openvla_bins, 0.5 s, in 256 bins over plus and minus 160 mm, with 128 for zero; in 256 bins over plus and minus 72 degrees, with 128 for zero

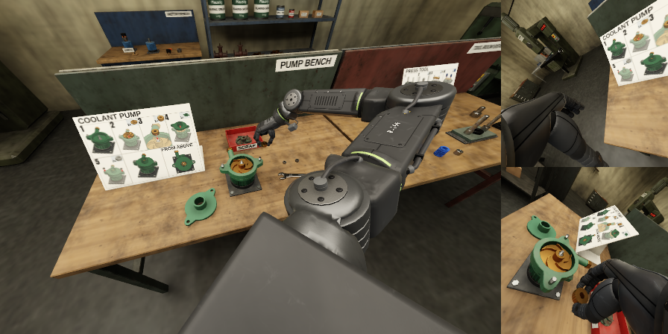R 55 -95 679, 0 67 74, -99 -10 9, 19, tips 12 23 104, 21 54 105, 6 55 105, -9 36 47, -18 35 43. L -477 108 299, 0 68 74, 83 42 -38, 81, tips 13 10 103, 18 -89 104, 3 -90 105, -11 -90 102, -24 -88 86. Base. Head -56 48. Camera 599, 0 -67 -74

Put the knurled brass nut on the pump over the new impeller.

73 160 104 128 92 88 15 128 128 128 128 128 128 128 128 128 128 128 128 128 128 128 128 128 128 128 128 128 255 128 128 128 128 128 128 128 128 128 128 128 128 128 128 128 128 128 128 128 128
